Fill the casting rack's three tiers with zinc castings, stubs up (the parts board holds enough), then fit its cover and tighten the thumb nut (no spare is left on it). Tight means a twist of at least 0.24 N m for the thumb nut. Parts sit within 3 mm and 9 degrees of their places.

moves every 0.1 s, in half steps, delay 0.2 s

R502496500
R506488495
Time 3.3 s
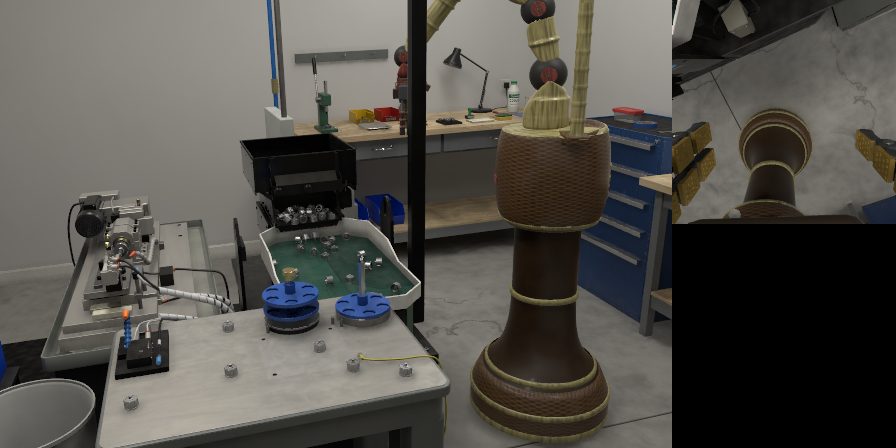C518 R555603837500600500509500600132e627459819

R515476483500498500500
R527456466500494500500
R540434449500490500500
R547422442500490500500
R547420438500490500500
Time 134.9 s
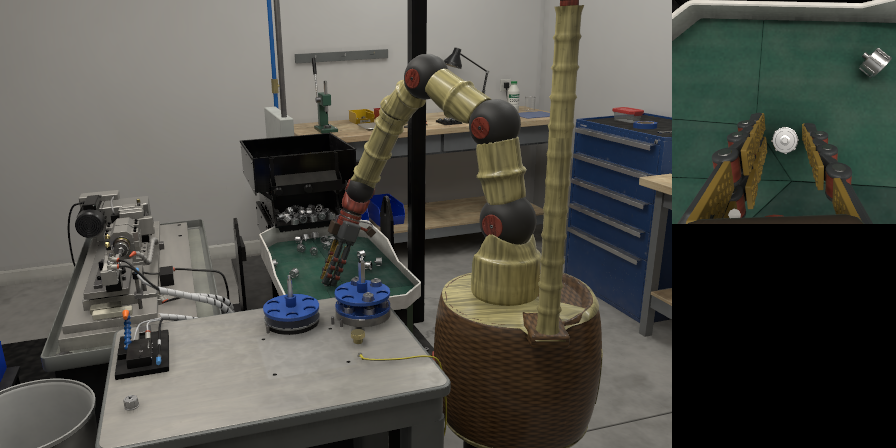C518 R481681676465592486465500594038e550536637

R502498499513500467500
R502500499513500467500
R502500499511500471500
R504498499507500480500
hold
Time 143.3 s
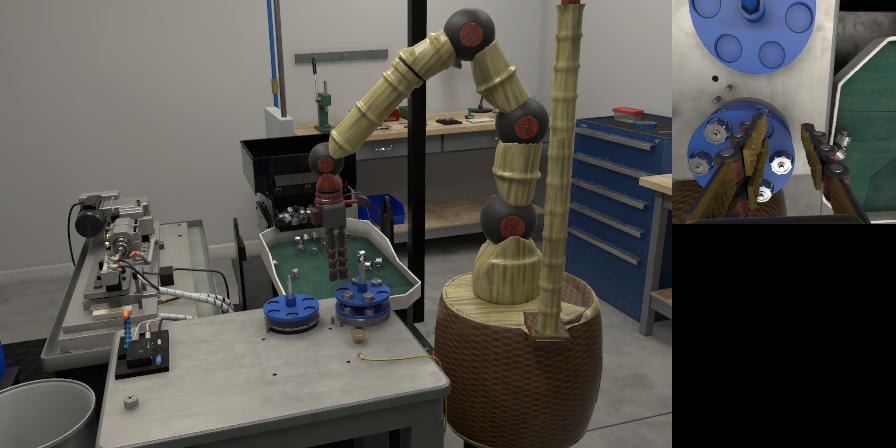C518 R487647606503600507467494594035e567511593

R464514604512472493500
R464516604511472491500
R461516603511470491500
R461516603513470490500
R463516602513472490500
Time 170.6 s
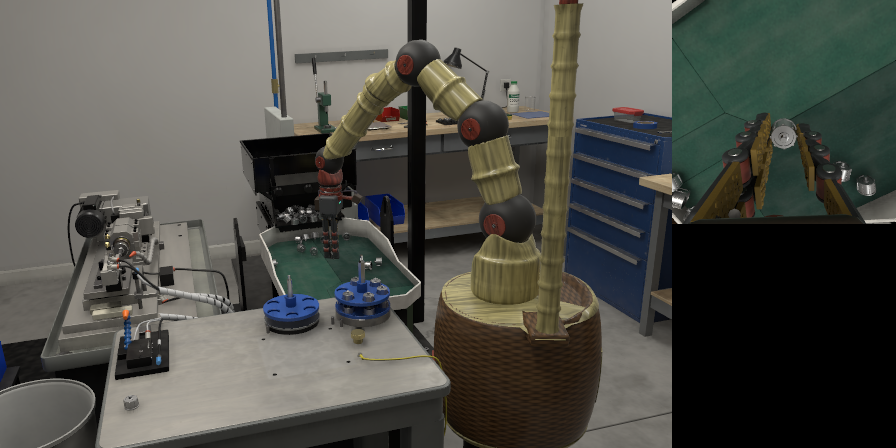C518 R485664684499600501525499597026e546526631

R510472391497536500500
R510472391497538500500
R509472390497538500500
R509472390497538500500
R509472390497536500500
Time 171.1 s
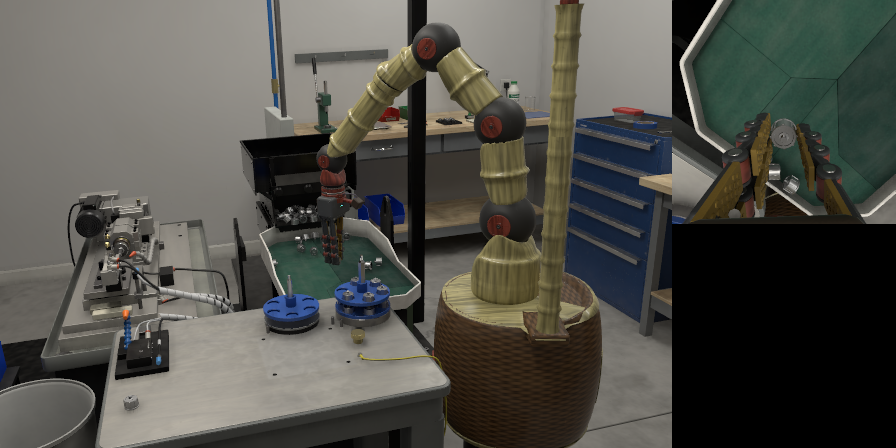C518 R488657654499600501557499582026e554517613

R509472390497536500500
R510472391497538500500
R510472391497538500500
R508474393497536500500
R509480397497536500500
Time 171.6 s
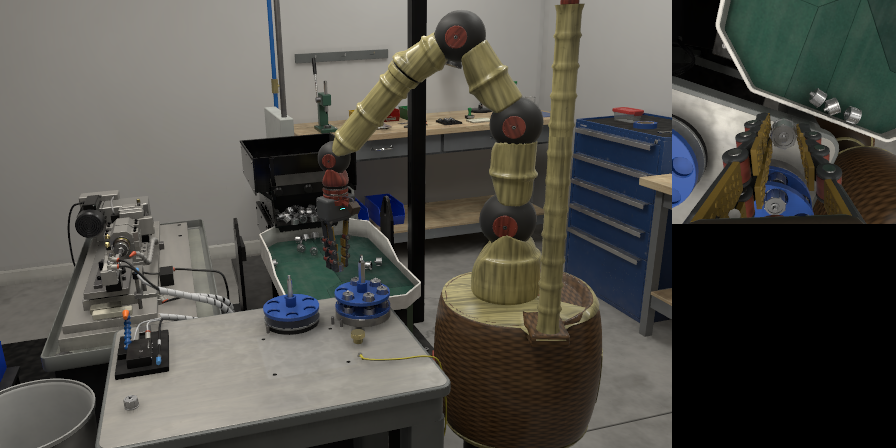C518 R490650624499600502582499557026e565511599

R508488405496532501500
R504506436496522501500
R503518468497512500500
R503516490
R502504499497502500500
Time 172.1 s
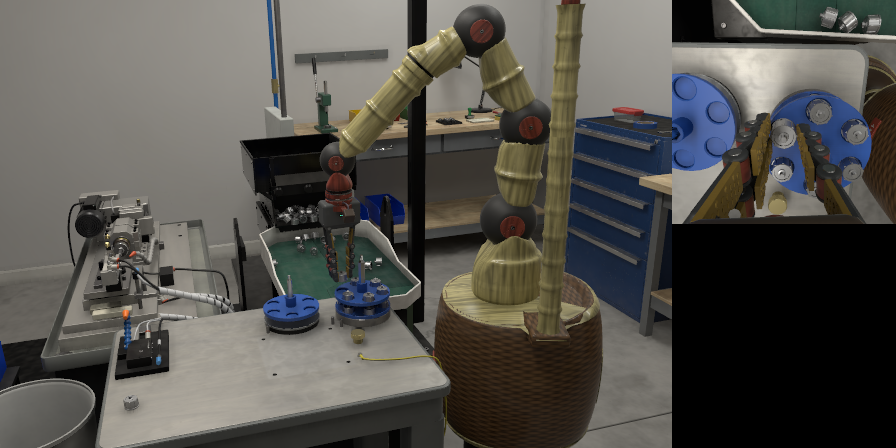C518 R492647599499600502595500531026e572509592

hold
hold
hold
hold
R501498504
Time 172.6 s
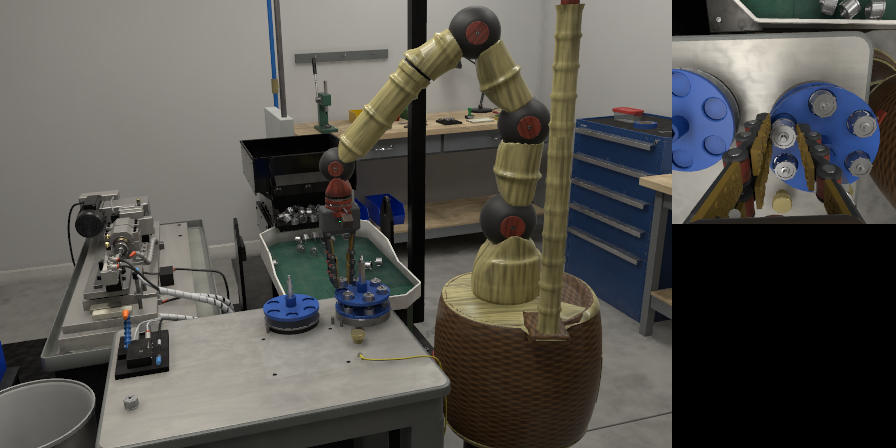C518 R492650597500600500596500528026e570510592

hold
R502498503
hold
hold
R503506500
R503516500
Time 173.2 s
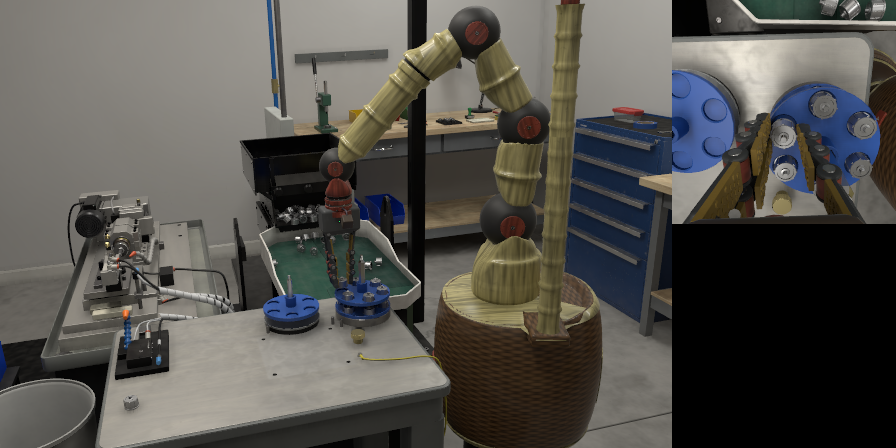C518 R492650598500600500596500528026e570510592

R502518503
R502514503500500500510
R503508500500500500509
R503502500
hold
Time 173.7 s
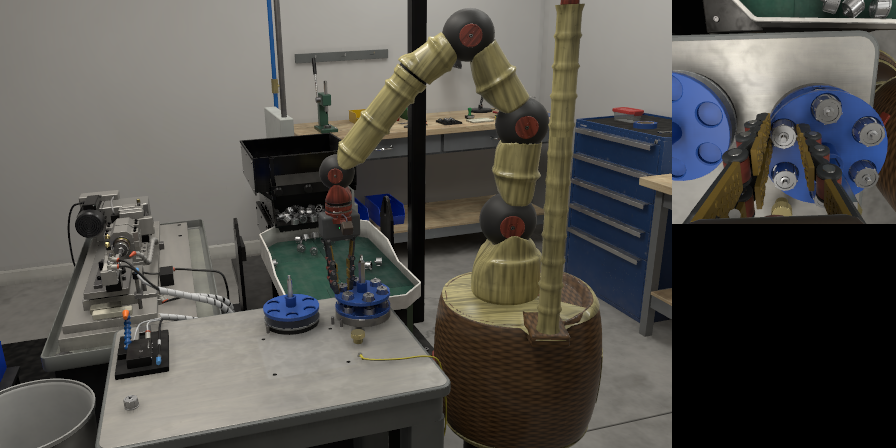C518 R492654598500600500596500528026e567511593

hold
hold
hold
hold
hold
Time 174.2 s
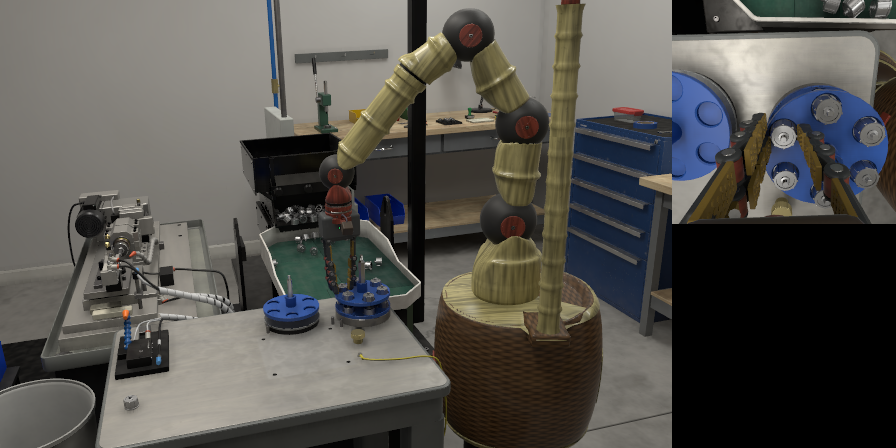C518 R492654598500600500596500528034e566511592

hold
hold
hold
hold
hold
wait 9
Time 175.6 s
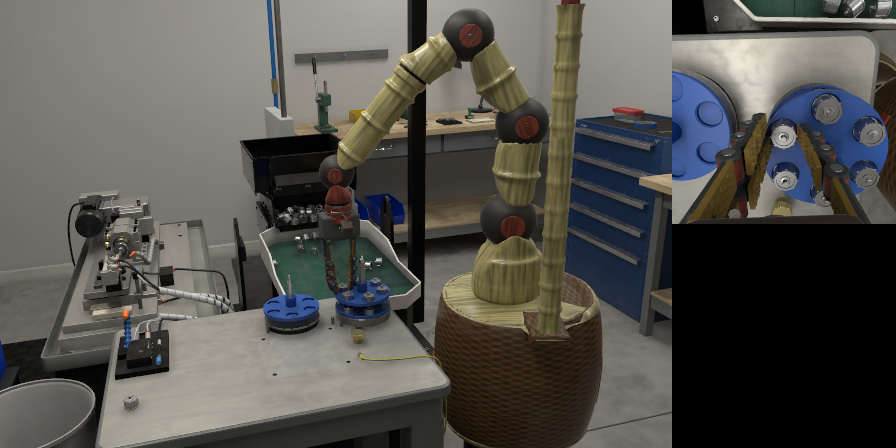C518 R492654598500600500596500528034e566511593

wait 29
R503484500
R501462502
R490432497
R477414493
R449420486
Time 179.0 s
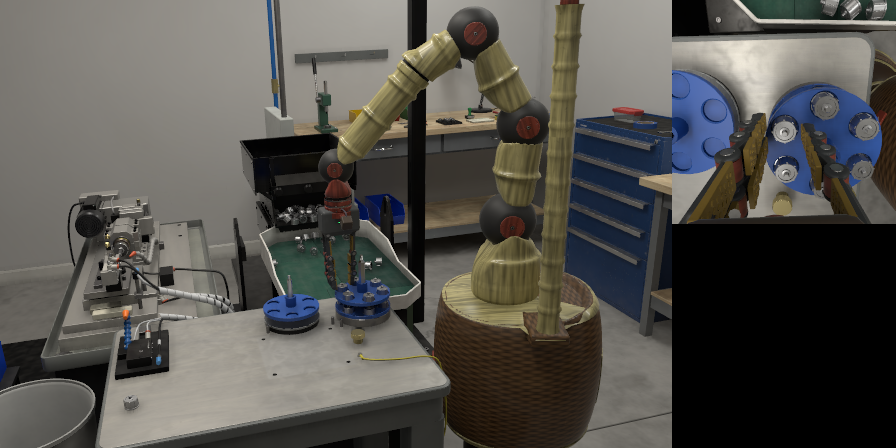C518 R492649598500600500596500528035e569510592

R424438480500500500507
R408456475
R404472473
R413500476
R431528480
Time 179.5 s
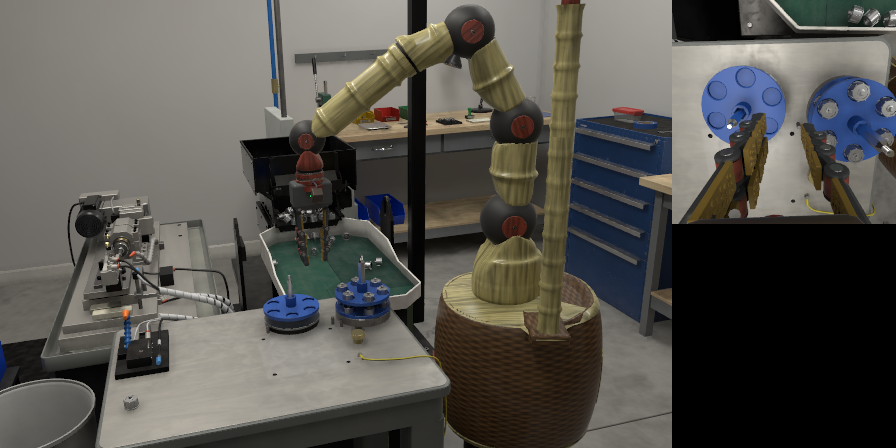C518 R474632592500600501596500528035e566509591

R460556488
R486572498
R502566503
R504544502
R504522502
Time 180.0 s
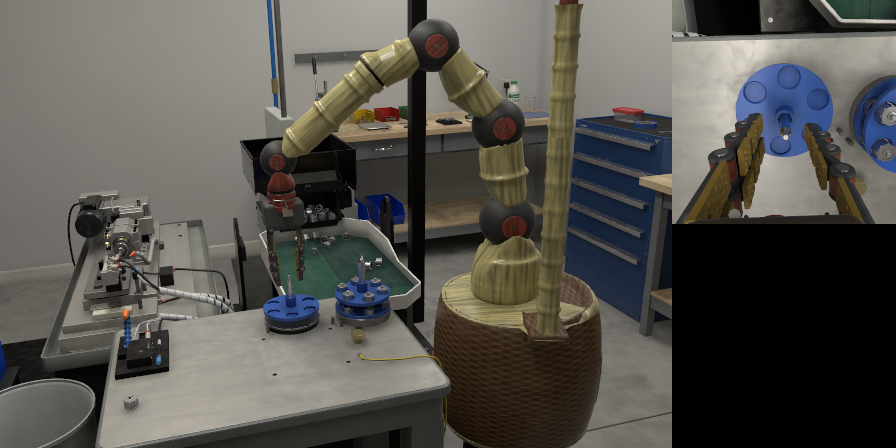C518 R461644588501600500596499528042e548515590

hold
hold
hold
R501508502
R502518503
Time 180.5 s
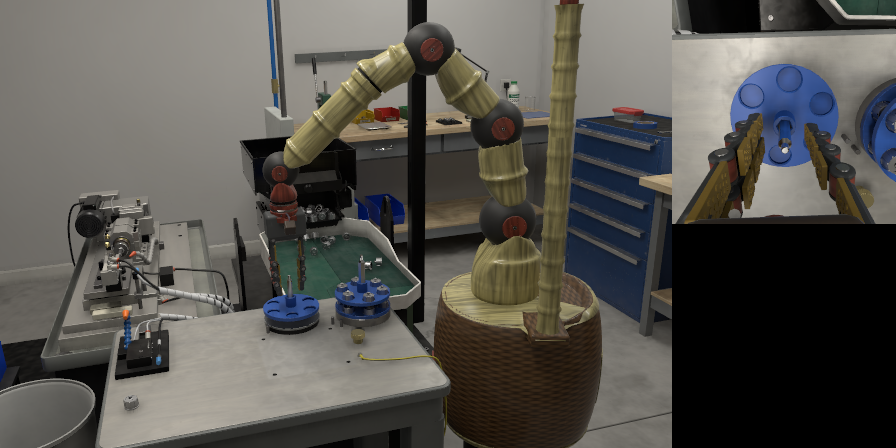C518 R461649588500600500596500528042e546517590

R502530503
R504534502
R504532502
R504522502
R502510503
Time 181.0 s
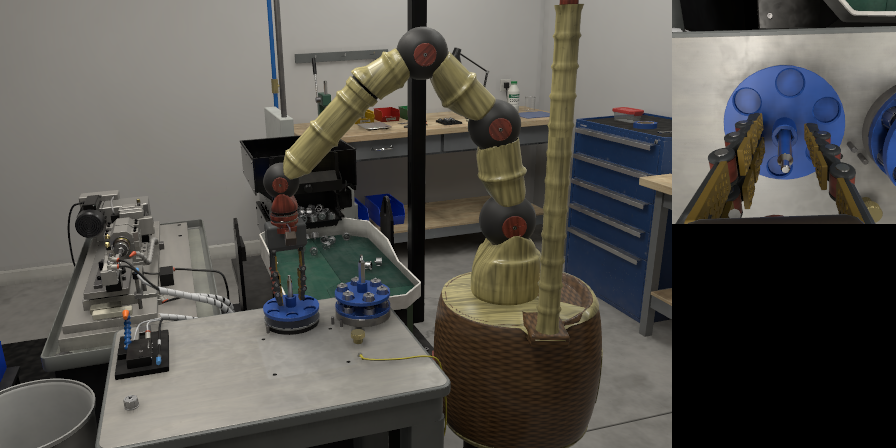C518 R461656588500600500596500528042e542519590

hold
R504498502500500500490
R504498502500500500490
R502498503500500500460
R501498502500500500460
R501498502500500500460
hold
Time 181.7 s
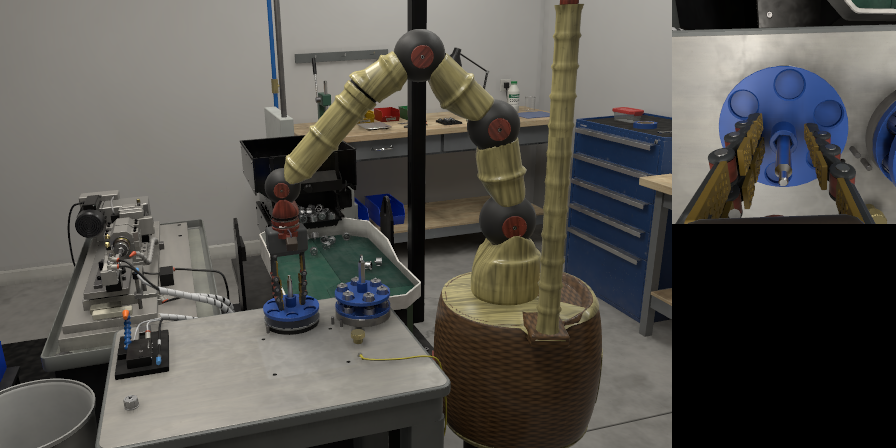C518 R461659589500600500596500528042e541520590

hold
R504498502500500500460
R504498502
hold
hold
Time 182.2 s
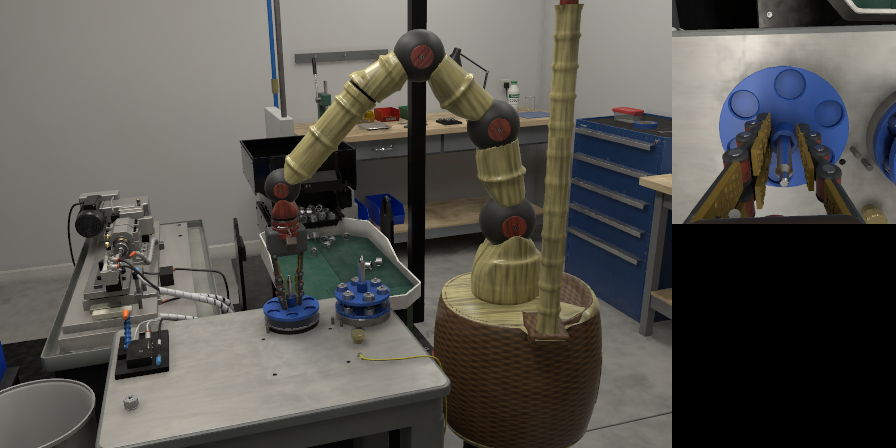C518 R461659589500600500596500528025e541520590

hold
hold
hold
R501480502
R501458502
R501432502
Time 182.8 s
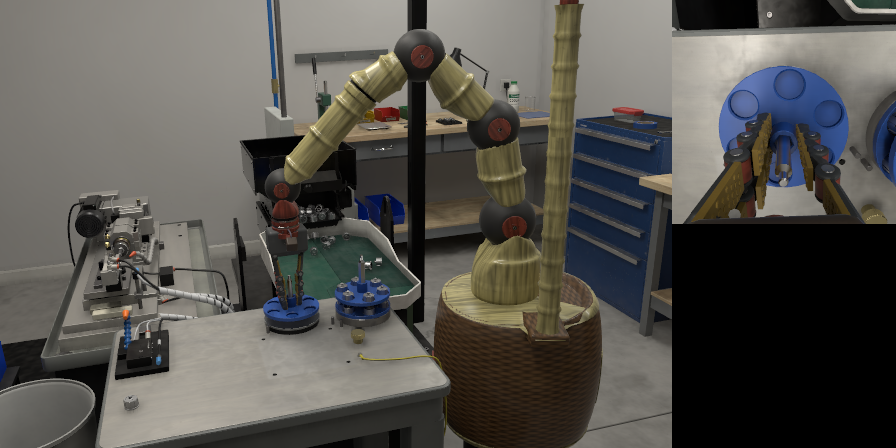C518 R461659589500600500596500528024e541520590

R503414500
R503408500
R501408502
R507412502
R516416505500498500500
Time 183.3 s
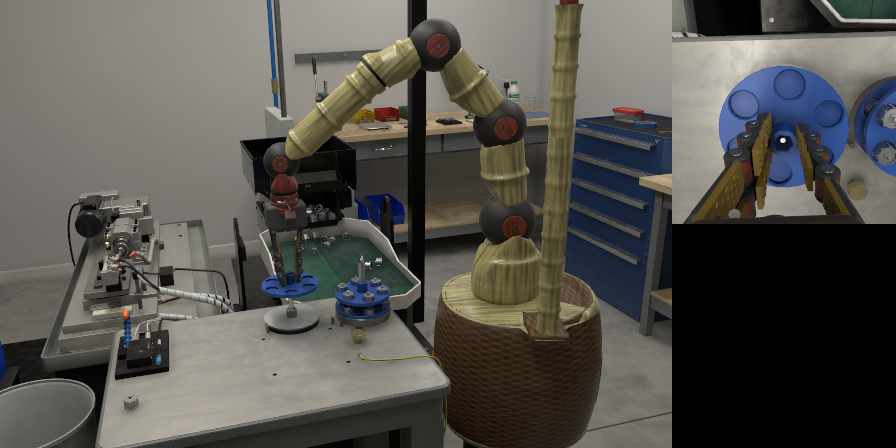C518 R461641588499600500596501528024e550515590

R545436509500496500500
R571460511500492500500
R587482514499492498500
R588494513499492498500
R588502513500490497500
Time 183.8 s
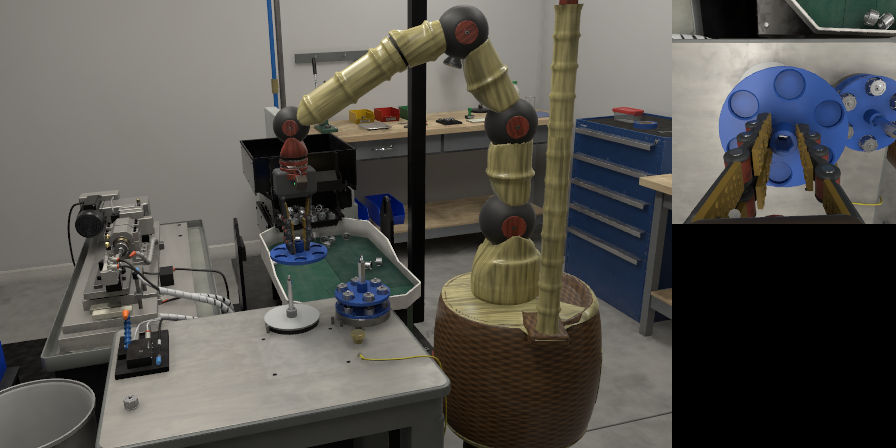C518 R470624590499600500595501531024e566509590

R587504514500490497500
R587502514502492499500
R585502512502492499500
R570500509499492498500
R549500508
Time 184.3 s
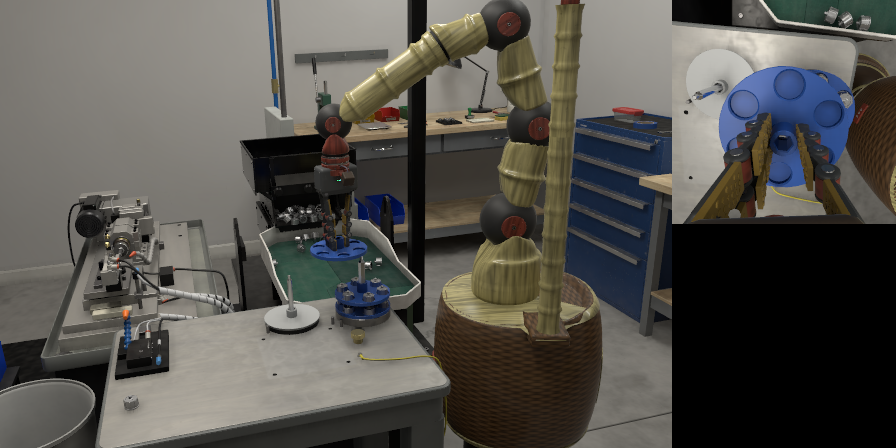C518 R494624593499600500592501539024e587506591

R523498507500498497500
hold
hold
hold
hold
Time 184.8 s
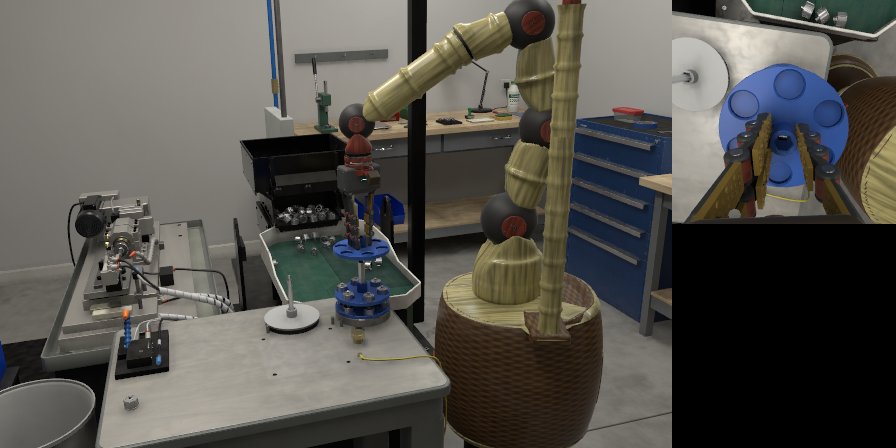C518 R505625595500600500590500543024e596506590

hold
R504496502
R504496502
hold
hold
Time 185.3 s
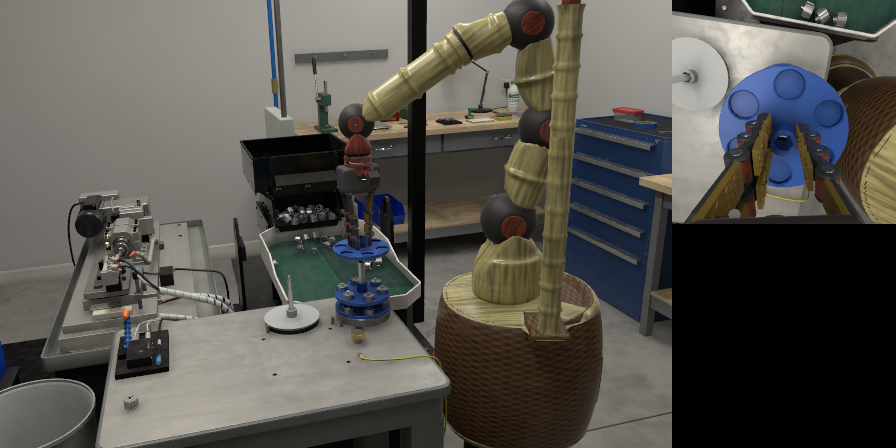C518 R505625595500600500590500543024e597506590

R501506502
R501518502
R503524500
R504526502
R504536502
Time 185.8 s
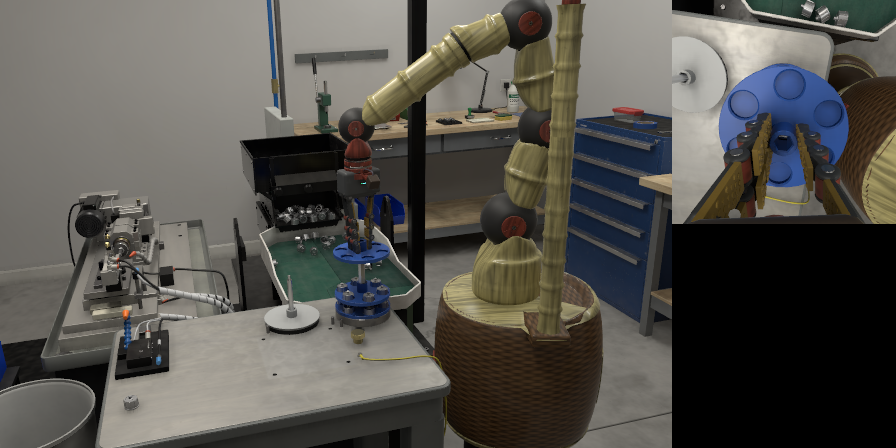C518 R505628595500600500590500543024e595506590

R504544502
R501552502
R504554502
R504540502
R504524502500500500518
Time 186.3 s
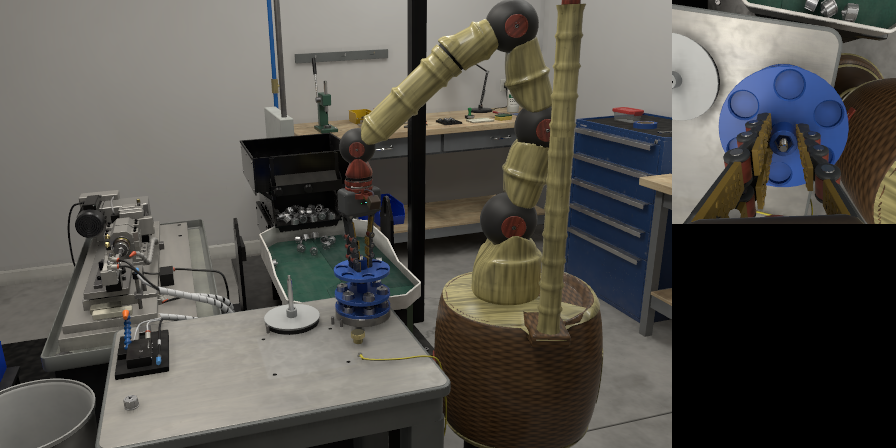C518 R505640595500600500590500543024e589507591

R504510502
hold
hold
R502500503500500500500
R501500502
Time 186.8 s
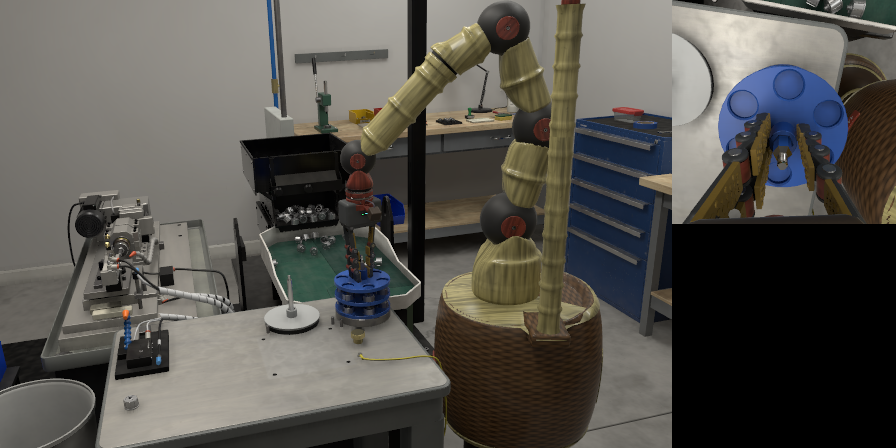C518 R505645595500600500590500543028e584508591

hold
hold
hold
hold
R501480502500500500496
R501458502
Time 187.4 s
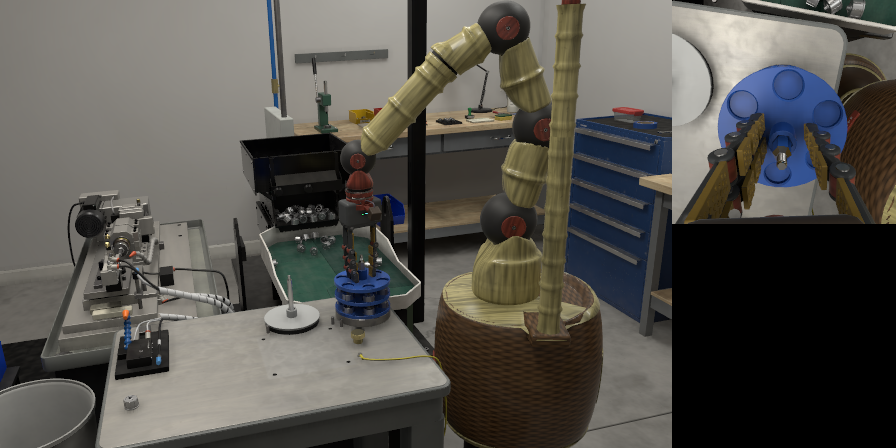C518 R505645595500600500590500543042e584508591

R503424500
R505402506
R504406535498494497500
R504432565497486492500
R504476590496480488500
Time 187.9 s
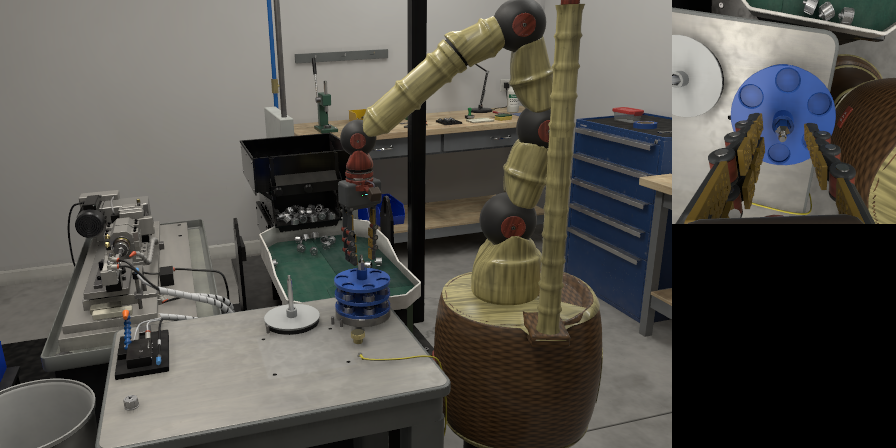C518 R505631595499600500590500543040e595507590

R505512605495478486500
R506536606496478488500
R509544604497476490500
R511546603497476490500
R509544604497478490500
